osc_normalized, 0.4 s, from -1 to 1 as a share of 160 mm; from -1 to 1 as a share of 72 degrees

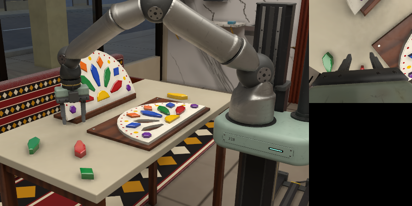R 315 -543 65, -1 0 -100, -81 59 0, 56. Base. Camera 1150 330 527, -80 -51 -32, -54 84 1

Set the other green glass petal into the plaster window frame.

[0.541, -0.204, -0.013, 0.001, 0.000, -0.101, -0.02, 0.000, 0.000, 0.000]
